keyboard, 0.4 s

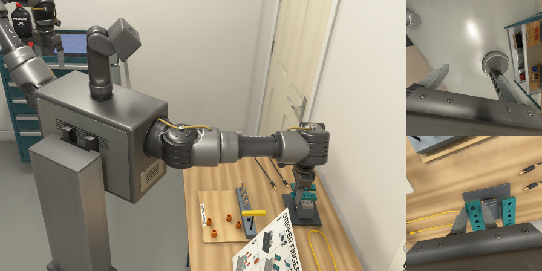R 430 1073 1179, -1 100 0, -1 0 100, 31. L -575 755 1560, 0 100 0, 87 0 -48, 110. Base. Camera 1201, 4 57 82, 100 -6 0

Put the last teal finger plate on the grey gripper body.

R> d17 f3 x31
